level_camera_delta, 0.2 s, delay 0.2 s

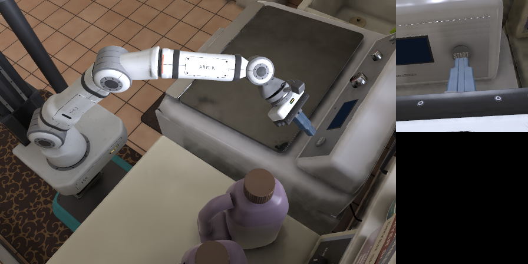R 242 817 489, 63 61 -48, -61 0 -80, 0. Camera 991, -7 85 52, 100 8 0

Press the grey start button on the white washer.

R516514489500500500501
